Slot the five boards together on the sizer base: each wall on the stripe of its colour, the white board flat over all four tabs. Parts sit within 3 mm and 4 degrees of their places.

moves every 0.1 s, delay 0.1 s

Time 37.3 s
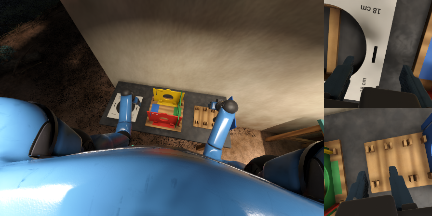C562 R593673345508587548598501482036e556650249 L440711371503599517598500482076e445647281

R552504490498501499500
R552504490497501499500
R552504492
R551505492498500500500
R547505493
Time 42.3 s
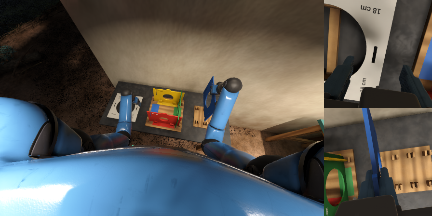C562 R583652361507589544599500486010e563645271 L440711371503599517598500482076e445647281

R452479512
R452480512501499500500
R451481512
R451483511
R450485510
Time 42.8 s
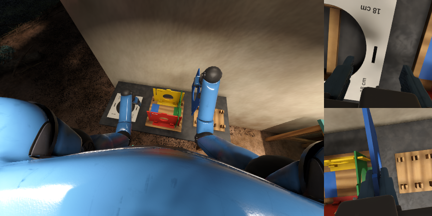C562 R556641368507589545599499487010e554642281 L440711371503599517598500482076e445647281

R449488509501499501500
R448490507
R448493505500500500500
R447496503500501500500
R447498501500501500500
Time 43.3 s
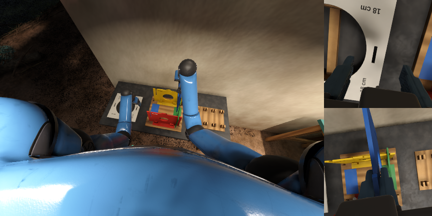C562 R528636372507589546599499487010e542637288 L440711371503599517598500482076e445647281

R447499500499501501500
R447502498499501501500
R448504497499502500500
R449506496499502500500
R451507496
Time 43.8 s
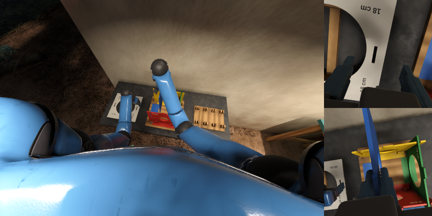C562 R498637372508589544599499483010e527632291 L440711371503599517598500482076e445647281

R459507497500501501500
R469506497500501501500
R484503498
hold
hold
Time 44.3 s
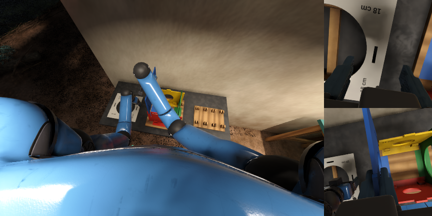C562 R482640371509590543598499482010e519628290 L441711371503599517598500482076e446647281

hold
hold
hold
R499504499
R499509499
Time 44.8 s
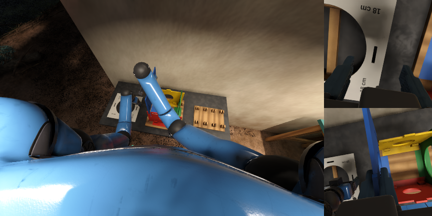C562 R482641371508590543598500482010e518628290 L440711371503599517598500482076e445647281

R500513499499501500500
R500515499
R500519500500500500500
R500523500
R500529499
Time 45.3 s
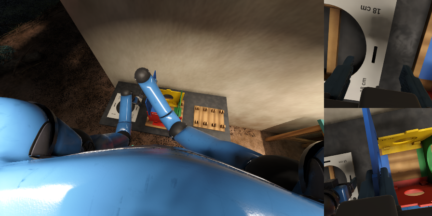C562 R482650371509590543598499481010e520630288 L440711371503599517598500482076e445647281

R501534499
R500533499
R500530499
R500526499
R500524500
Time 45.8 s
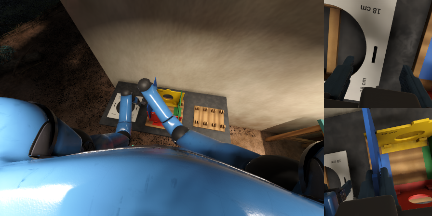C562 R482667371509590543598499481010e523634284 L440711371503599517598500482076e445647281

R500526500
R500531499
R500534499
R500533499
R500526499
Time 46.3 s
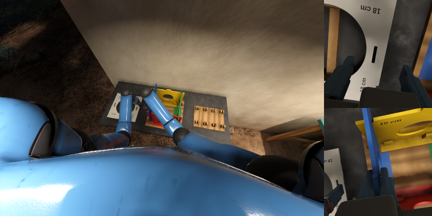C562 R482684371509590543598499481010e524636282 L440711371503599517598500482076e445647281

R500520499
R500515500
R500511500
R500505499
R500501499
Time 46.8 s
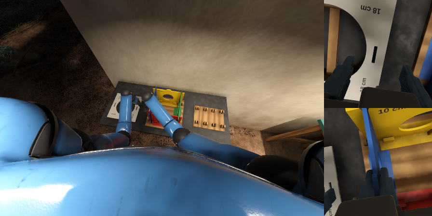C562 R482694371509590543598499481010e525636282 L440711371503599517598500482076e445647281

hold
hold
R500501500500500500526
hold
hold
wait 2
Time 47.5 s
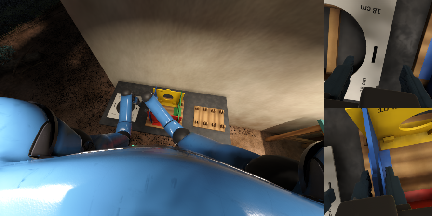C562 R482694371509590543598499481033e525636282 L440711371503599517598500482076e445647281

hold
R499490498 L500507500
R497475495 L498519501
R499463491 L497529501
R506457489 L497533501
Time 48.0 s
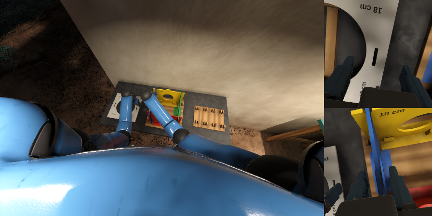C562 R481687369508590543598500481036e525637281 L440717371503599517598500482076e445647282

R518461487501500500500 L498531501
R533472486502500499500 L500527500
R544482485502500499500 L501523500
R549489485502500499500 L501519500
R550493486 L501513499501500500460
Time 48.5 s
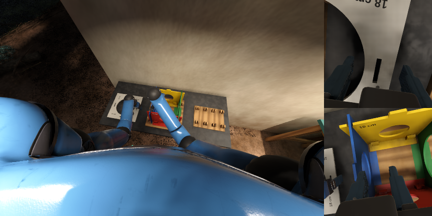C562 R496671362508588546598500482036e533643273 L439732372503599517598500482076e445646287

R550494486501501499500 L500505500501500500460
R549495486502501499500 L499501500500500500460
R549496486
R550497486502500499500 L500499500500500500460
R550497486 L500499500500500500460
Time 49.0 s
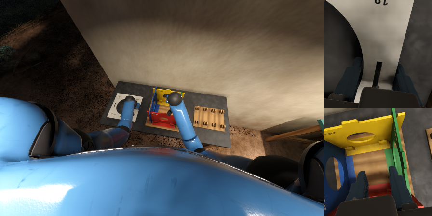C562 R523668354509587549598500482036e546648260 L439735371503598517598500482047e444645288

R549496486 L500499500500500500490
R548496486502500500500 L500499500500500500490
R548497486 L500500500500500500490
R549497486502501499500
R549496486
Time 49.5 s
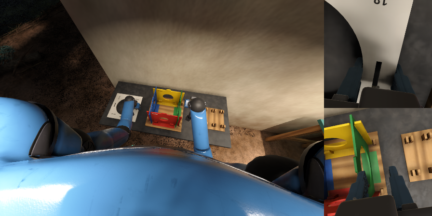C562 R550666346508585551598501482036e553650246 L439735372503598517598500482046e444645289

R548496486501500499500
R544497487501500499500 L500491500
R538498489501501499500 L500476500
R526498493501501499500 L500463500
R511499496 L500459499
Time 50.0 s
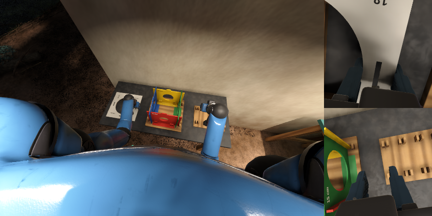C562 R574664339509584553598501482036e553650238 L439728371504598517598499482046e444646286

L500467499
R500500500 L500485500
L500497501
hold
hold
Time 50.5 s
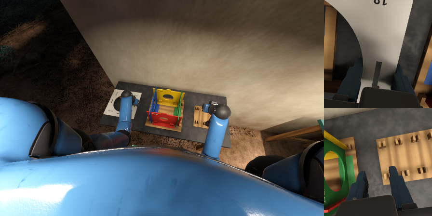C562 R575664339510584553598500481036e553650238 L439717371504598517598499482046e445647283

L509485499
L519470497
L526462496500501501500
L530460496500501501500
L531459497
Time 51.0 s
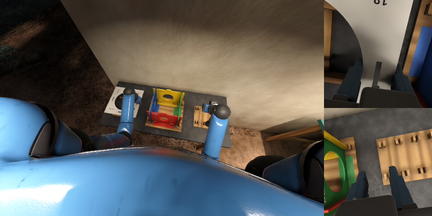C562 R575664339510584553598500481036e553650238 L448705370503598517598500481046e447648280

L532461497
L533462497
L535463497
L539467495
L543473494
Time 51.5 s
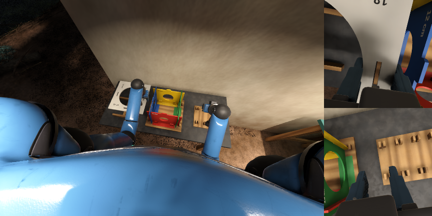C562 R575664339510584553598500481036e553650238 L467684368503598518598500482046e451647281

L547481494500501500500
L549488494
L551493493
L551497493
L550500493
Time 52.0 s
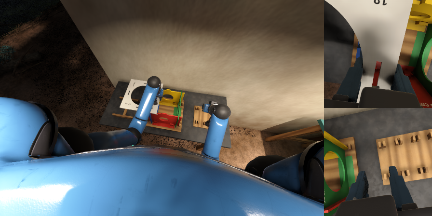C562 R575664339510584553598500481036e553650238 L493676365503598517598500481046e459645285

L550502492
L550503492
L550504492
L549505493
L546508494
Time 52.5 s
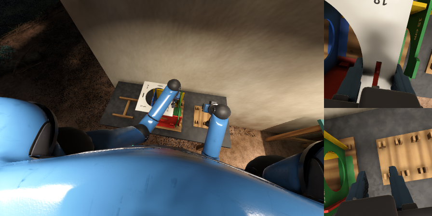C562 R575664339510584553598500481036e553650238 L521678360503598517598500481046e470642289

L538510495
L527511496
L513507497
hold
L499499500
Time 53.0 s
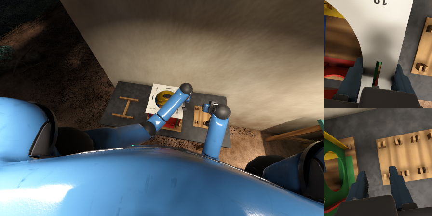C562 R575664339510584553598500481036e552650238 L536683358503598517598500481046e479638291

hold
hold
hold
L501502500500499501500
L500505500
L500505500
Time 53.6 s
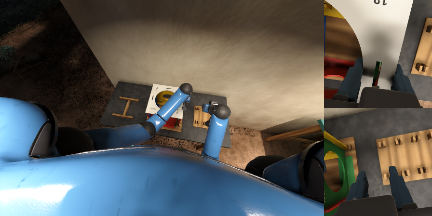C562 R575664339510584553598500481036e553650238 L536684358503598517598500481046e479638291

L499505500
L499505500
L499507500
L500508500
L500508499
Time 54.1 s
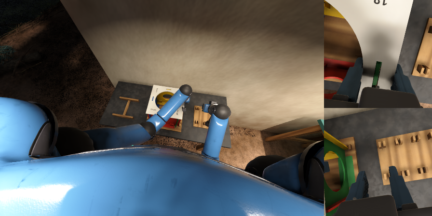C562 R575664339510584553598500481036e553650238 L536687358503598517598500481046e479638291

L500504499
hold
hold
L500501500500500500524
hold
hold
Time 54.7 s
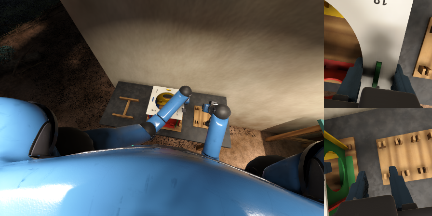C562 R575664339510584553598500481036e553650238 L536689358503598517598500481046e479638291

hold
hold
hold
L500491500
L501476499
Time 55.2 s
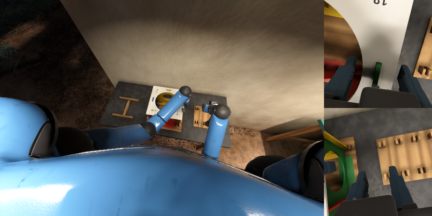C562 R575664339510584553598500481036e553650238 L536689358503598517598500481070e479638291

L495466501501500500500
L483463504504500499500
L472466506505499499524
L464471507505500500500
L460474508505500500500
